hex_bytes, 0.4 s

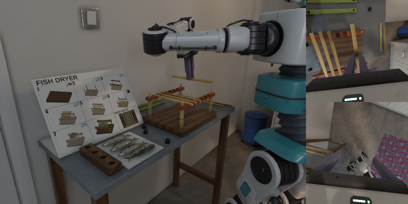R 733 149 1107, 0 100 0, 82 0 -57, 128. L 192 197 1026, 15 97 18, 65 -24 72, 14. Base. Camera 412, 0 31 95, 100 0 0

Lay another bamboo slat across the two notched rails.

8008008008008008000007D94F289474D8047FCFFF800800800
